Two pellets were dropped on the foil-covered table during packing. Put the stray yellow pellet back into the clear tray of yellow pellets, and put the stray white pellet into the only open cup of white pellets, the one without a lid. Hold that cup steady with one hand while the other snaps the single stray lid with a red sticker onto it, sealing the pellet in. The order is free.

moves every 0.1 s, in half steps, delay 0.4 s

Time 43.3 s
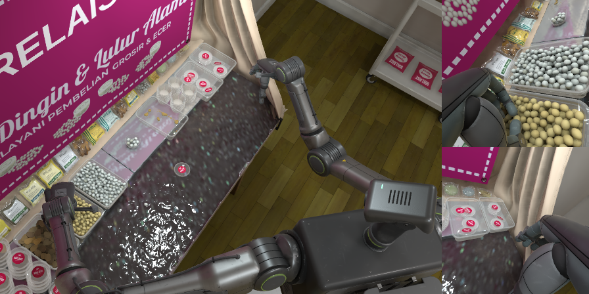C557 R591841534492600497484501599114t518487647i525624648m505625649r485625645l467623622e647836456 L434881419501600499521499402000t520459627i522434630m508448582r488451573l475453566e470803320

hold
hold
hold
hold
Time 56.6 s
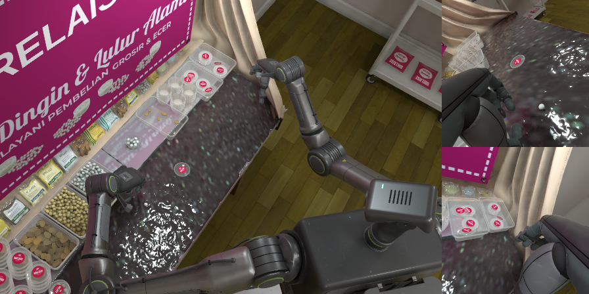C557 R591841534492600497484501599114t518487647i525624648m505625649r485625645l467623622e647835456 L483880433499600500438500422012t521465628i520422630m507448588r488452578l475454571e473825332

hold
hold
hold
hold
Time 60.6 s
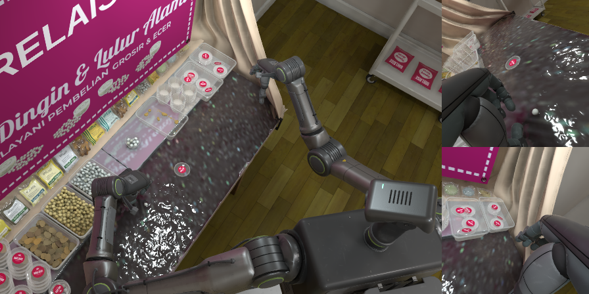C557 R591841534492600497484501599114t518487647i525624648m505625649r485625645l467623622e647835456 L490886433500600500438500422012t521465628i520422630m507448588r488452578l475454571e477833331

hold
hold
hold
Li500501500
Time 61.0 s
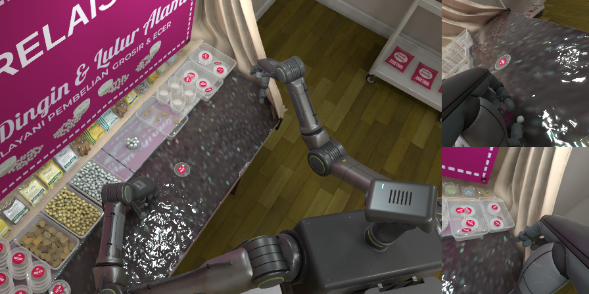C557 R591841534492600497484501599114t518487647i525624648m505625649r485625645l467623622e647835456 L495894433500600500439500421012t521465628i520422630m507448588r488452578l475454571e482842331

hold
Li500502500
hold
hold
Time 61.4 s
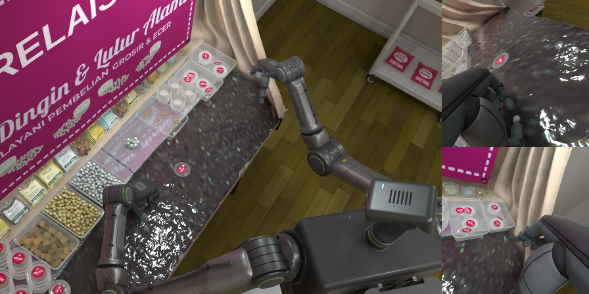C557 R591841534492600497484501599114t518487647i525624648m505625649r485625645l467623622e647835456 L495895433500600500439500421011t521465628i521423630m507448588r488452578l475454571e482842331

hold
hold
hold
Li500500499
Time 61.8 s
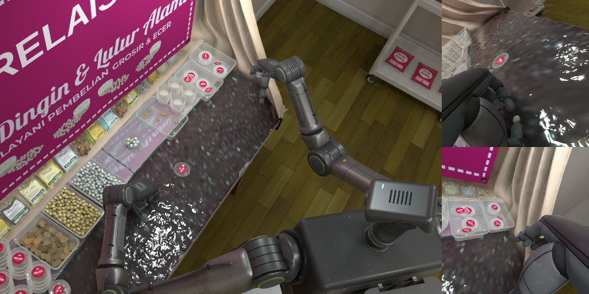C557 R591841534492600497484501599114t518487647i525624648m505625649r485625645l467623622e647835456 L495896433500600500439500421011t521465628i521424630m507448588r488452578l475454571e482842331

hold
hold
Lt500499500i500501501
Lt500496500i500504501
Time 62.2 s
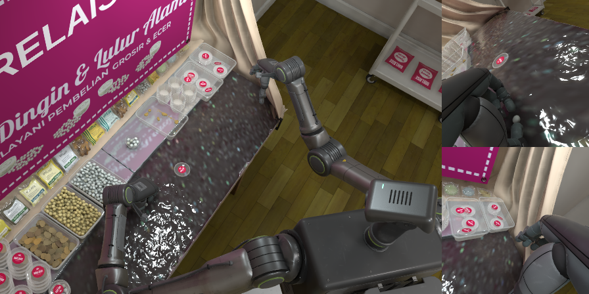C557 R591841534492600497484501599114t518487647i525624648m505625649r485625645l467623622e647835456 L495896433500600500439500421010t521465628i521424630m507448588r488452578l475454571e482842331

hold
Lt500496500i501505500
Li501505500
Li501505500
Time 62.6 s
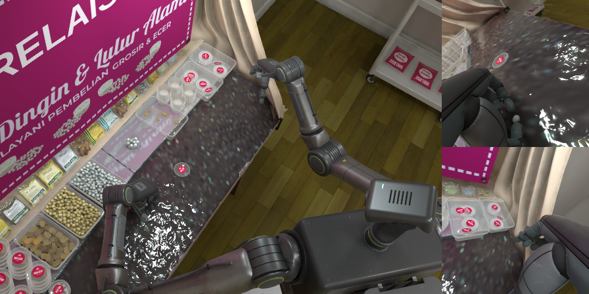C557 R591841534492600497484501599114t518487647i525624648m505625649r485625645l467623622e647835456 L495896433500600500439500421010t521464628i521424629m507448588r488452578l475454571e482842331

Lt500498500i500505500
Lt500497500i500505500
Lt500500499i500501500
L501500497t500499499i500501499m500500499r500500499l500500499
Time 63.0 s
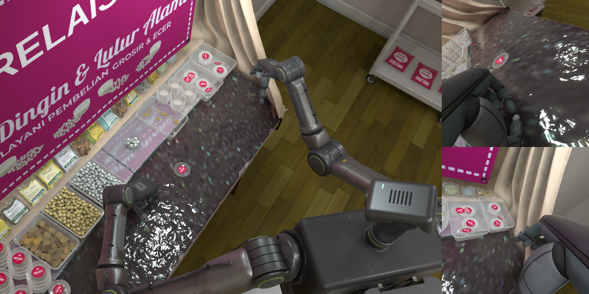C557 R591841534492600497484501599114t518487647i525624648m505625649r485625645l467623622e647835456 L495896433500600500439500421003t521460628i522430630m507448588r488452578l475454571e482842331

Lm500500497r500499497l500499497
Lt500497499i500503499r500500497
Lm500500497r500500497l501499497
Lm500500497r500499498
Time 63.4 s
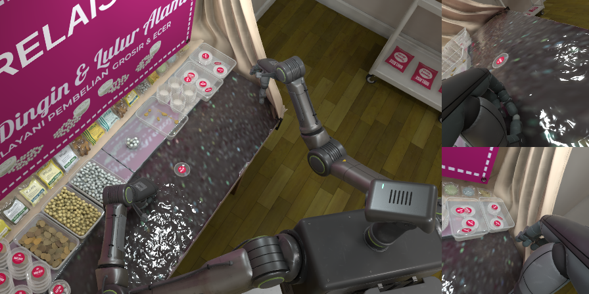C557 R591841534492600497484501599114t518487647i525624648m505625649r485625645l467623622e647835456 L495895433500600500439500421001t521459628i522433630m507448588r488452578l475454571e482842331

hold
Ll500500499
hold
hold
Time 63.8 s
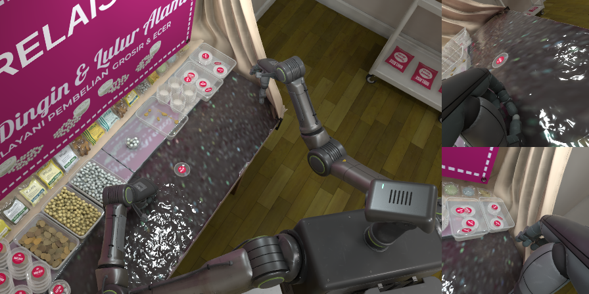C557 R591841534492600497484501599114t518487647i525624648m505625649r485625645l467623622e647835456 L495896433500600500439500421000t520459628i522433630m507448585r489452575l475453568e482842331

hold
hold
hold
hold
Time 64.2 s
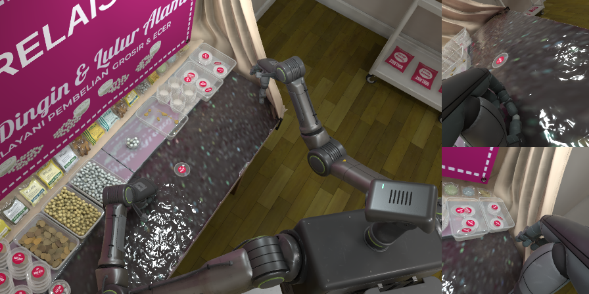C557 R591841534492600497484501599114t518487647i525624648m505625649r485625645l467623622e647835456 L495896433500600500439500421000t520459628i522433630m508448583r489451574l475452567e482842331

hold
hold
hold
L502492499
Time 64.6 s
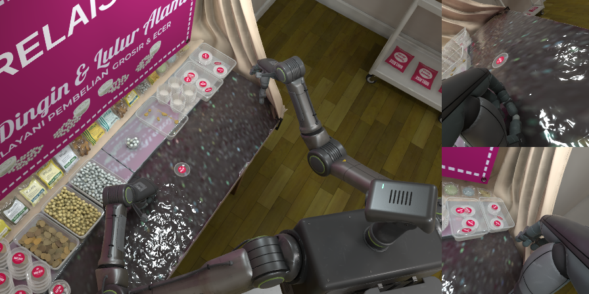C557 R591841534492600497484501599114t518487647i525624648m505625649r485625645l467623622e647835456 L495896433500600500439500421000t520459628i522433630m508448583r489451574l475453567e482842331

L502482499
L501468502
L497452510
L491436532r499500499
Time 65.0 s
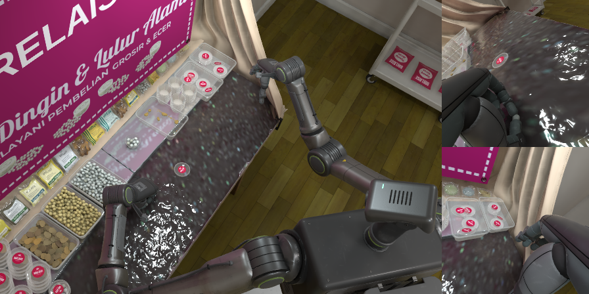C557 R591841534492600497484501599114t518487647i525624648m505625649r485625645l467623622e647835456 L495896433500600500439500421000t520459628i522433630m508448583r489451574l475453567e482842331

L483424554
L472424580
L467428598i500502499
L465438609
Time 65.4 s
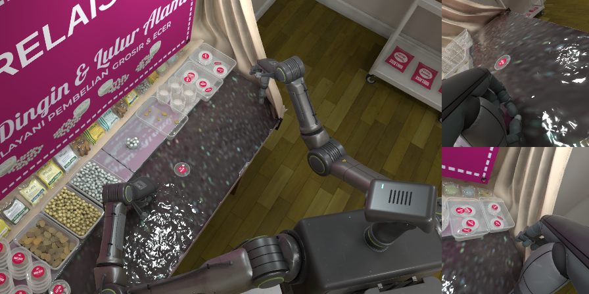C557 R591841534492600497484501599114t518487647i525624648m505625649r485625645l467623622e647835456 L495891434500600500439500421000t520458628i522434630m508448583r489451574l475453567e479838332

L463446615
L462454619
L459460623
L460466624
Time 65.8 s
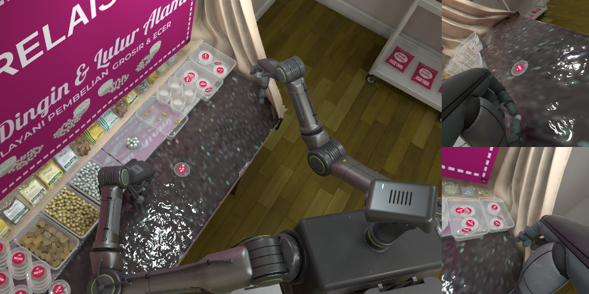C557 R591841534492600497484501599114t518487647i525624648m505625649r485625645l467623622e647835456 L490880446500600500439500421000t520458628i522434630m508448583r488451573l474452566e478837348

L461474626
L461482626
L461490622
L468496602
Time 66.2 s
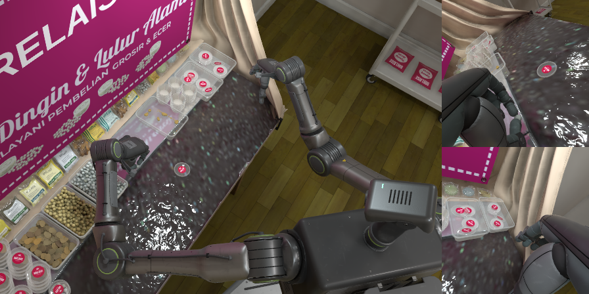C557 R591841534492600497484501599114t518487647i525624648m505625649r485625645l467623622e647836456 L483873465501600500439500421000t520458628i522434630m508448583r488451573l474452566e481839370

L477502576502502504500
L488502546
hold
hold
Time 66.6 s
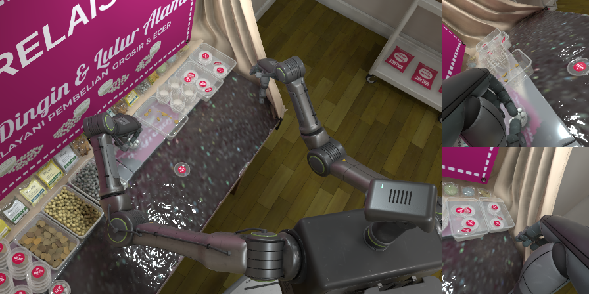C557 R591841534492600497484501599114t518487647i525624648m505625649r485625645l467623622e646836456 L476871485502600499438501421000t520458628i522434630m508448583r488451573l474452566e487835394

hold
hold
hold
hold
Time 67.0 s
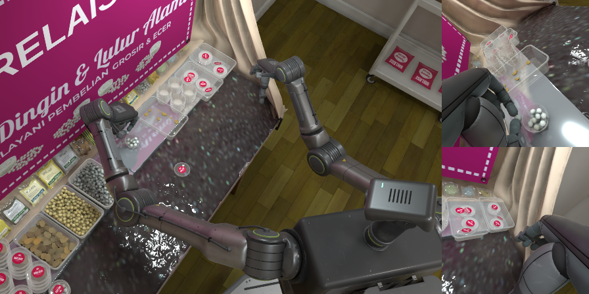C557 R591841534492600497484501599114t518487647i525624648m505625649r485625645l467623622e646836456 L473871492501600500438500422000t520458628i522434630m508448583r488451573l474452566e489833401

hold
hold
hold
hold
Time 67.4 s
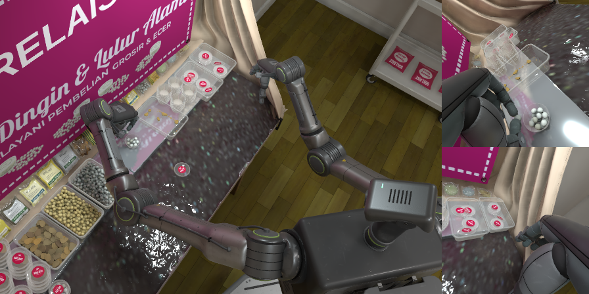C557 R591841534492600497484501599114t518487647i525624648m505625649r485625645l467623622e647836456 L473872493500600500438500422000t520458628i522434630m508448583r488451573l474452566e489833401

hold
hold
hold
hold
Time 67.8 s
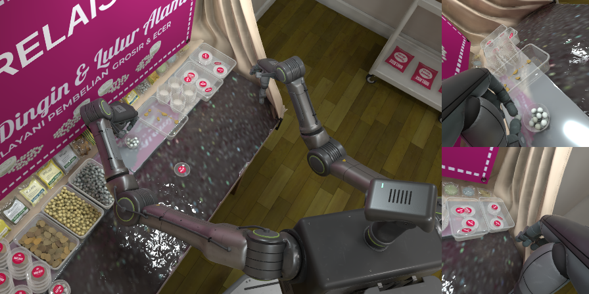C557 R591841534492600497484501599114t518487647i525624648m505625649r485625645l467623622e647836456 L473872493500600500438500422000t520458628i522434630m508448583r488451573l474452566e489833401

hold
hold
hold
hold
